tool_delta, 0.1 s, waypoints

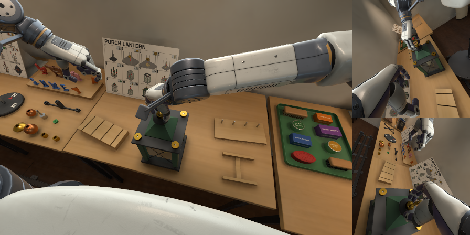R -52 399 292, 1 100 0, -66 1 75, 35, tips 14 22 124, 23 73 125, 6 72 125, -10 40 64, -22 39 57. L -293 346 387, 0 100 0, -100 0 -1, 37, tips 15 -11 113, 15 -82 113, 6 -43 74, -10 -40 66, -22 -39 60. Base. Head 14 55. Camera 1449, 0 82 57, 100 0 0

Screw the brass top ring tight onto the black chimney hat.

R496500499499500444501t501501499i500499500m500499500r500500501l500500501 L500500500500500502501t501500500i500500500m500500499r500500500l500500500 B500500501 E503499
